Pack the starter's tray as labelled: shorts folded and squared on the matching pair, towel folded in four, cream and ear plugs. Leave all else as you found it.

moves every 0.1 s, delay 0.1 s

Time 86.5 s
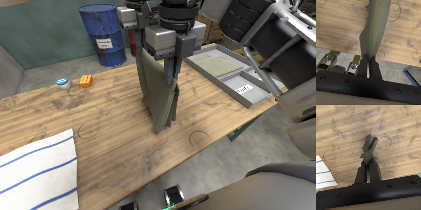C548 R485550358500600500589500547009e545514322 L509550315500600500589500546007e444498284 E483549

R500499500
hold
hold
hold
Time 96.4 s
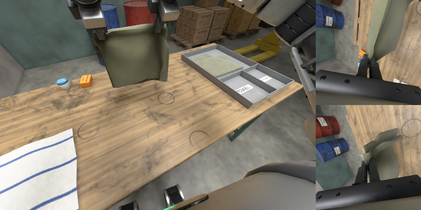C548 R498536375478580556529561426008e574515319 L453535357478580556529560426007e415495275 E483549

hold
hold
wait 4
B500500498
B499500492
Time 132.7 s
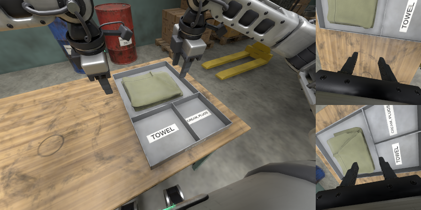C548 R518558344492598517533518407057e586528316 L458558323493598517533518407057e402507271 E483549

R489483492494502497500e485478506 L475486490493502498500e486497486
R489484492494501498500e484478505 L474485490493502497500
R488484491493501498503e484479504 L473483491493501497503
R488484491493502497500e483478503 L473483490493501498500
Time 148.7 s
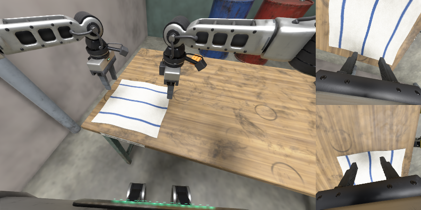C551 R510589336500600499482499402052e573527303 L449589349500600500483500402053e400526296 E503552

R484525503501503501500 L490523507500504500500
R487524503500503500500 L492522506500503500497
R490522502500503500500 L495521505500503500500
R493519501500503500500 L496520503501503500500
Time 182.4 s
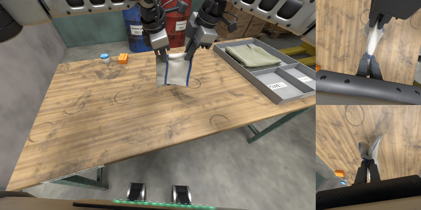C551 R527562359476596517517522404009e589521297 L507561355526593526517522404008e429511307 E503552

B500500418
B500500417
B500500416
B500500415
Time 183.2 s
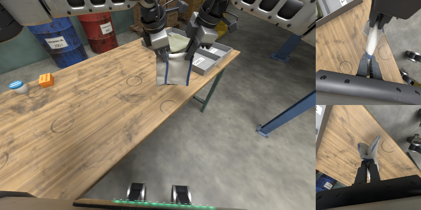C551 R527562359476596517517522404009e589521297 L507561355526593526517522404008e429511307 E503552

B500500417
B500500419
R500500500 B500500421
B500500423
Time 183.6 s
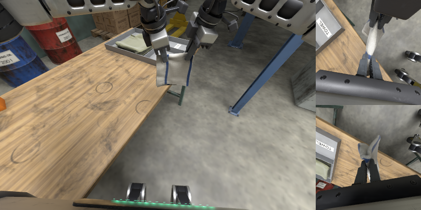C551 R527562359477596517517522404009e589521297 L507561355526593526517522404008e429511307 E503552

B500500426
B500500429
B500500433
B500500436
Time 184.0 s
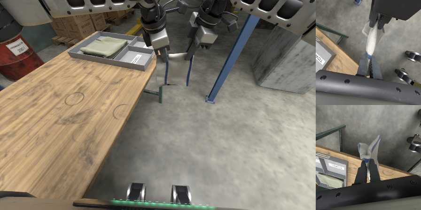C551 R527562359477596517517522404009e589521297 L507561355526593526517522404008e429511307 E503552

B500500440
B500500444
R500500500 L498500499 B500500449
B500500454
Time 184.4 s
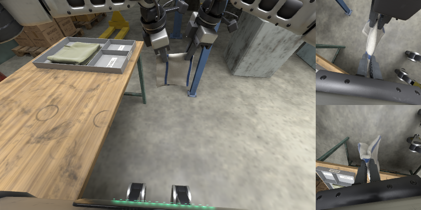C551 R527562359477596517517522404009e589521297 L507561355526593526517522404008e429511307 E503552

B500500459
B500500463
L499500500 B500500469
R500500501 B500500474
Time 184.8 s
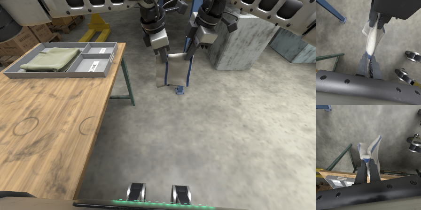C551 R527562359477596517517522404009e589521297 L507561355526593526517522404008e429511307 E503552

L498500500 B500500480
R500500500 B500500486
R499500500 B500500492
hold
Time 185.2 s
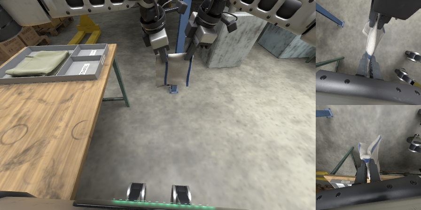C551 R527562359477596517517522404009e589521297 L507561355526593526517522404008e428511307 E503552

B505500499
B512500500
B520500501
L499501501 B528500501
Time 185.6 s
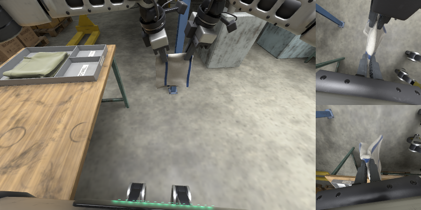C551 R527562359477596518517522404009e588521298 L506561355526593526517522404008e428511307 E503552

B535500501
B542500501
B548500501
B554500501
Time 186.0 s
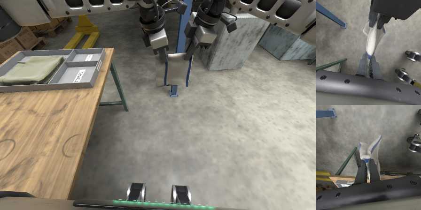C551 R527562359477596518517522404009e588521298 L506561355526593526517522404008e428511307 E503552

B558500501
B562500502
B566500502
B569500502
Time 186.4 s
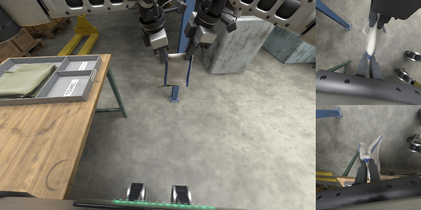C551 R527562359477596518517522404009e588521298 L506561355526593526517522404008e428511307 E503552

B570500502
B571500502
B570500501
B569500501
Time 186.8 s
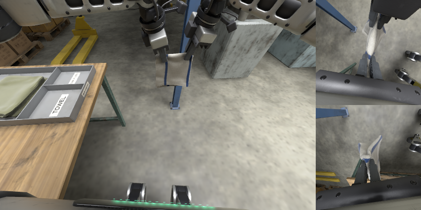C551 R527562359477596517517522404009e588521297 L506561355526593526517522404008e428511307 E503552

R501500500 B567500502
B565500502
B561500502
B556501502
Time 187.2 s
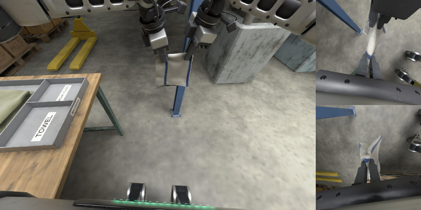C551 R527562359477596517517522404009e588521297 L506562355526593526517522404008e428511307 E503552

B551501501
B545500501
B539499501
B532500501
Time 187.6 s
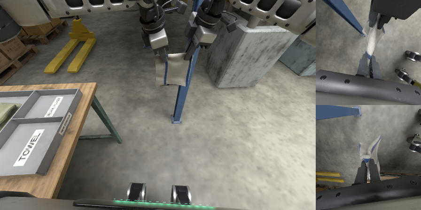C551 R527562359477596517517521404009e588521297 L506562355526593526517522404008e428511306 E503552

B524500500
B516500500
B509500500
hold
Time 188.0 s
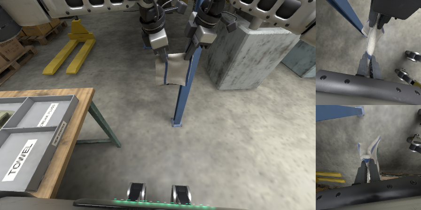C551 R527562359477596517517522404009e588521297 L506562355526593526517522404008e428511307 E503552

hold
hold
hold
hold
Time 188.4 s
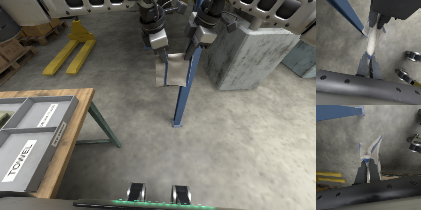C551 R527562359477596517517522404009e588521297 L506561355526593526517522404008e428511307 E503552

R500500500500500500500 L500500500500500500500
hold
B500500504
B501500511
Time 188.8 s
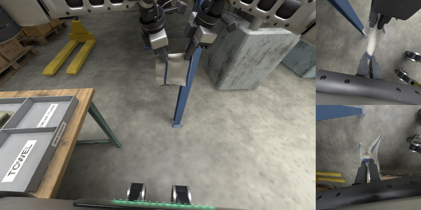C551 R527562359476596517517522404009e588521297 L506562355526593526518522404008e428511307 E503552

B502500519
B503500526
R499500500 L499500500 B504500533
B505500539
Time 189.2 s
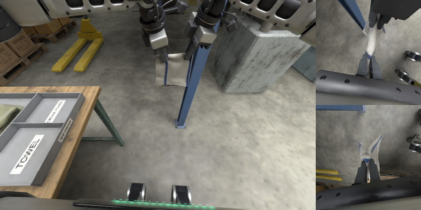C551 R527562359477596517517522404009e588521297 L506561355526593526517522404008e428511307 E503552

B506500546
L499500500 B507500552
B507501558
R499500501 B508501563
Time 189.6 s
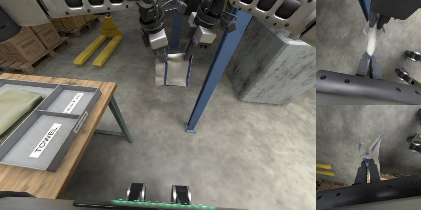C551 R526562359477596517517522404009e588521297 L506562355526593526517522404008e428511307 E503552

B508501567
L499500500 B509500571
L499500500500499500500 B509500575
B509501578
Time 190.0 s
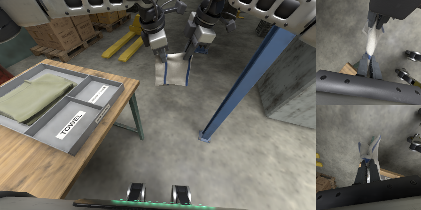C551 R526562359477596517517521404009e588521298 L506562355526593526517522404008e428511307 E503552

B510501580
B510501582
B510501583
B510501583
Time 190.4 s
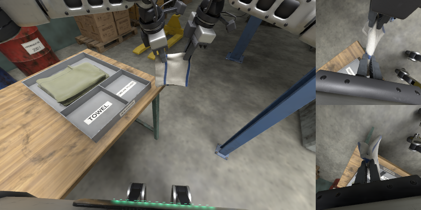C551 R526562359477596517517521404008e588521298 L506562355526593526517522404008e428511307 E503552

B510500583
B510500582
B510501580
B510501578
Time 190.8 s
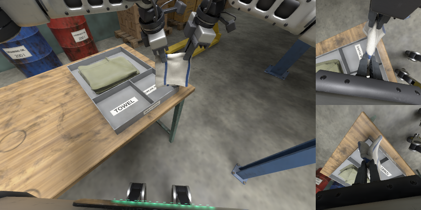C551 R526562359477596517517521404008e588521298 L506562355526593526517522404008e428512307 E503552

B509501576
B509500572
B508500567
B508501563
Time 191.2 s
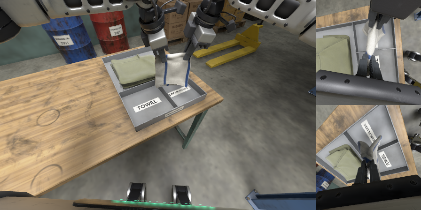C551 R526562359477596517517521404008e588521298 L506562355526593526517522404008e428512307 E503552

B507501558
B507500553
R501500499 B506500546
L501499500 B505500540
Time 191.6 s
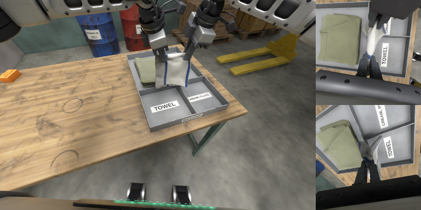C551 R526562359477596517517522404008e588521298 L506562355526593526517522404008e428512307 E503552

R501500500 B504500533
B503500527
B502500519
R501500500 L501500500 B501500512
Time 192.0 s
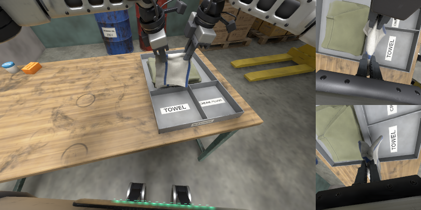C551 R526562359477596517517522404008e588521297 L506561355526593526517522404008e428511307 E503552

R502500499
hold
hold
hold
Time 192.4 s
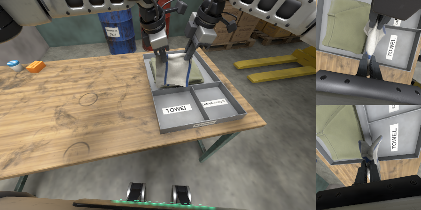C551 R527562359477596517517522404008e589521297 L507562355526593526517522404008e428511307 E503552

hold
R500500500500500500500 L500500500500500500500
hold
hold
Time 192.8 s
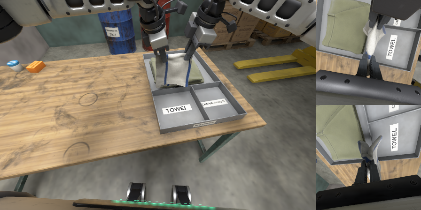C551 R527562359476596518516522404008e589521297 L507562355526593526516522404008e428512307 E503552

hold
hold
hold
hold
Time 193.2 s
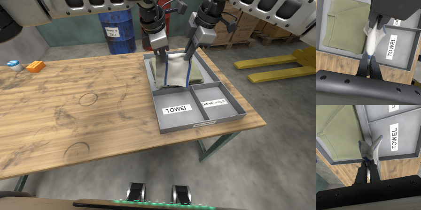C551 R527562359476596518516522404008e589521297 L507562355526593526516522404008e428512307 E503552

hold
hold
hold
hold
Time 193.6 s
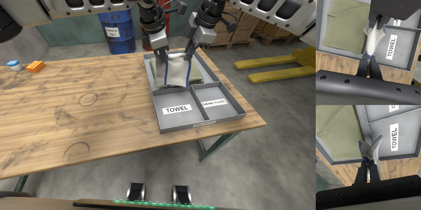C551 R527562359476596518516522404008e589521297 L507562355526593526516522404008e428512307 E503552

hold
hold
hold
hold
hold
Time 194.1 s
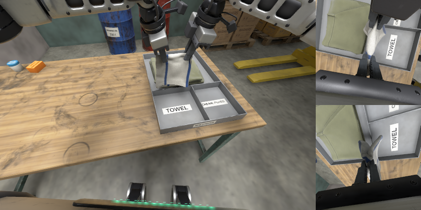C551 R527562359476596518516522404008e589521297 L507562355526593526516522404008e428512307 E503552

R500500501 L500500501
R499500506 L499501506
R499501512501499500500 L498502512501499501500
R498503516502498500500 L498502515
R498504517 L499502515502498500500
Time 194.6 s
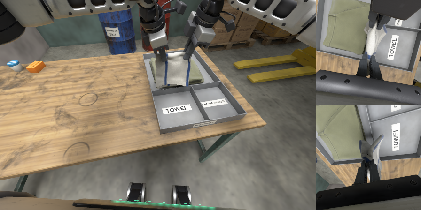C551 R526562362476595518517522404008e586522299 L506562358525593526516523404008e430512307 E503552

R498504516502499500500 L498504515
R498504515502499500500 L497505515502498500500
R499505513 L498505513
R499505511502499500500 L499505512502499500500
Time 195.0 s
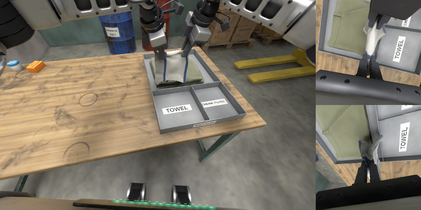C551 R525564369476595520518525405008e580523301 L505564365525593529518525405008e432514308 E503552

R500505510 L499505510
R500506509502499500500 L499506507502499501500
R499507506 L499507505
R500508503 L499507503
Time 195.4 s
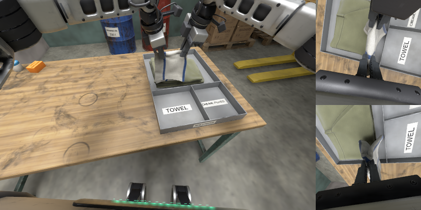C551 R525567373475594522519527405008e578524302 L505567369524592531518527405008e434516309 E503552

R500509502501500500500 L500508501501499500500
R500511500502500500500 L500509500502499500500
R501512498 L499511499
R501511497501499500500 L499511498
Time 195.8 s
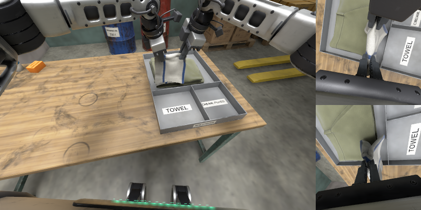C551 R525571373475594523518528406008e579526301 L505570369524592532519528406008e433518309 E503552

R501509497501499500500 L499510497501500500500
R501508496 L500508496
R502505494502500500500 L501506494502499500500
R503504490 L501505491
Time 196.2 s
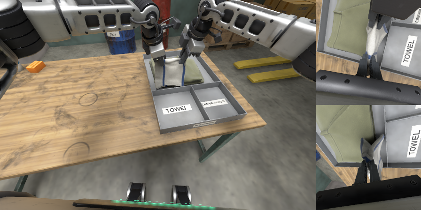C551 R525575372475594524519529406008e583528300 L505575368524591533518529406008e432519309 E503552

R503503487 L502504487
R503503486501500500500 L502503485501500501500
R504504483 L502503483502500501500
R504504481502500500500 L503503482
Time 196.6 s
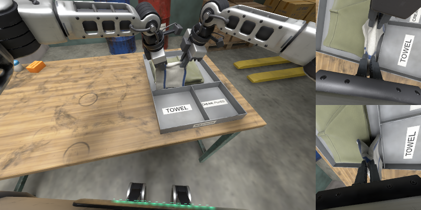C551 R526576366474593526518531407008e589529297 L506576362523591535518531407008e430518308 E503552

R505503482 L504503482502499500500
R505503482501499500500 L503503483
R504503483501499500500 L503503484
R503504485501500500500 L503503485501500501500
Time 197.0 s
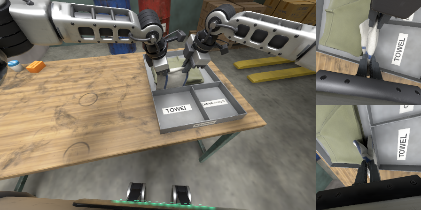C551 R528578358474592528519533408008e596530293 L508578354523590537519533407008e428518308 E503552

R503504487501500500500 L502504486502500501500
R503505488501500500500 L501505487
R503506488501500500500 L501506488502499500500e501497500
R504507489502500500500 L502506489
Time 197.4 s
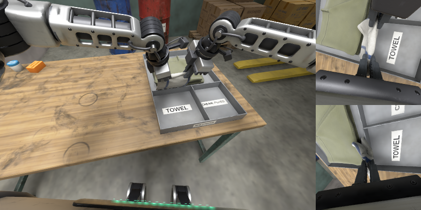C551 R529580352474592529518534408008e600531290 L509580348523590538518535408008e428517308 E503552

R504507489 L503506489
R503507489501500500500 L502508489501500501500
R503507491 L501508491502500501500
R503507492501500500500 L501507492
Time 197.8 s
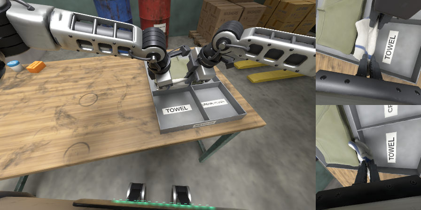C551 R530583347473591531518536409008e604533288 L510583343522589540518536409008e429518308 E503552

R502507493502500500500 L502506492
R502507493 L502507492502500501500
R503507494 L502507493
R503507495501500500500 L501506494
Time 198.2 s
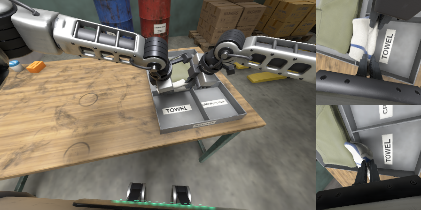C551 R531586344473591532518538409008e606534286 L511586340522588541518538409008e430519308 E503552

R502504497 L500504496
hold
hold
hold
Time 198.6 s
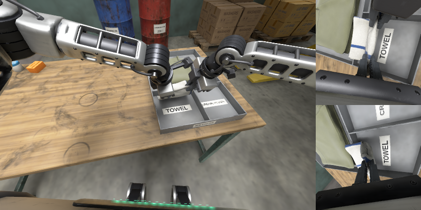C551 R531588343473590533518538409008e607535285 L511588339522588541518538409008e430520308 E503552

hold
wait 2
R501499501 L500498501
R500497501500500501500 L500495502501500502500
R499495502500501502500 L499493503500500503500
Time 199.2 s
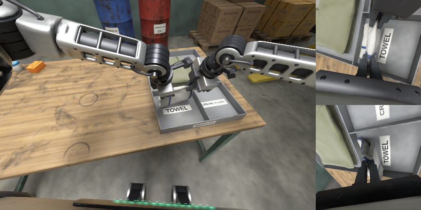C551 R531588343472590533518538409008e607535285 L511587339522588541518538409008e430519308 E503552

R499495503500501503500 L499493503500501503500
R498494504500501503500 L498492504500501503500
R498494504500501503500 L498492505500501503500
R498495505500502503500 L498492506500502503500
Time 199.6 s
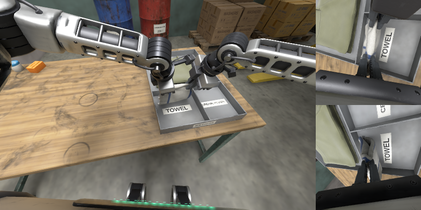C551 R531585344469589532515538409008e607535285 L511584340518590541515538409008e431517308 E503552

R498496506500502503500 L498493506500502503500
R498497506500502502500 L497494507500502503500
R499498507500503502500 L497495508501502502500
R499498508500503502500 L497496509501503502500
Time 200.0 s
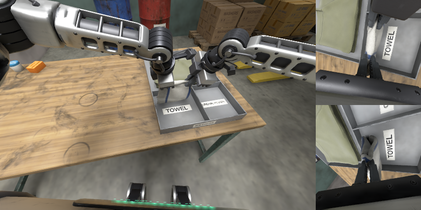C551 R530584347466588533511538408008e606535285 L510582343516591539511538408008e432515308 E503552

R499499508500503501500 L497498509500503502500
R499500508500503501500 L498498510500503501500
R499500508500503501500 L498499510500503501500
R499500507500503500500 L498499510500503501500
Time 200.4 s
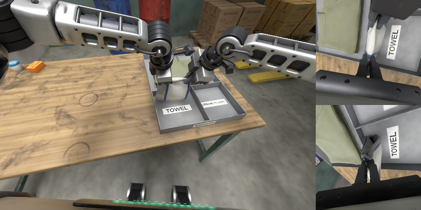C551 R529583350466588534506538408008e604535287 L509581347516591539506538408008e432516308 E503552

R499500507501503500500 L498500509501503501500
R499500506501503500500 L497500508501502501500
R499500505 L497500506500502501500
L498499504
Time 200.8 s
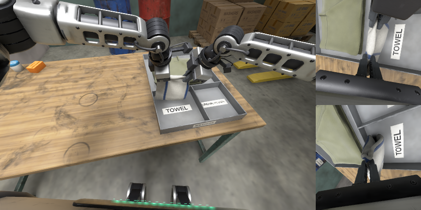C551 R528583353467587536503539408008e603535288 L508581351516591538503538408008e431516308 E503552

R501499501500501500500
hold
R501500500
hold
